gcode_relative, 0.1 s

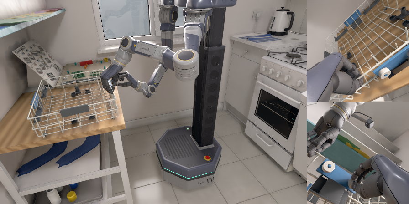R 496 57 910, 100 10 -1, 0 1 100, 2, tips 15 38 124, 24 55 126, 6 56 125, -10 40 66, -21 39 60. L 515 197 929, 0 0 -100, -100 -6 0, 0, tips 15 -43 123, 20 -51 126, 5 -47 124, -13 -50 122, -27 -49 109. Base. Camera 496 1066 1328, -18 -85 -50, -97 24 -6

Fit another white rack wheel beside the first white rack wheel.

T1 G91 G1 X-2.7 Y-0.5 Z-0.1 A0.0 B0.0 C0.0 S3.7
